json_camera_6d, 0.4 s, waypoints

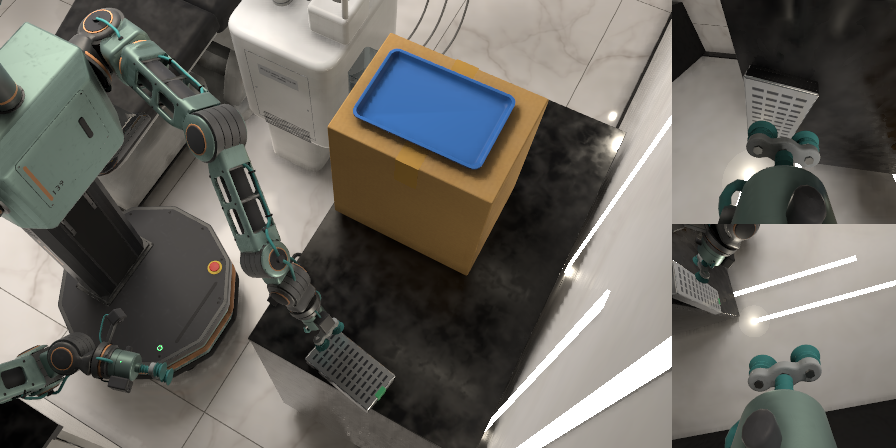R -315 279 1329, 98 18 -13, -4 -41 -91, 40. L -13 243 1543, 43 65 63, 65 -70 29, 40. Camera 1587, -4 -42 -91
{"right": {"position": [-0.315, 0.279, 1.329], "rotation": [0.213, -0.894, 0.395, -0.044, -0.413, -0.910], "gripper": 0.040}, "left": {"position": [-0.013, 0.243, 1.543], "rotation": [-0.631, -0.282, 0.723, 0.648, -0.704, 0.290], "gripper": 0.040}}

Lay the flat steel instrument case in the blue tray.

{"right": {"position": [-0.315, 0.278, 1.329], "rotation": [0.212, -0.894, 0.395, -0.044, -0.413, -0.910], "gripper": 0.040}, "left": {"position": [-0.014, 0.264, 1.566], "rotation": [-0.619, -0.283, 0.732, 0.654, -0.702, 0.282], "gripper": 0.040}}
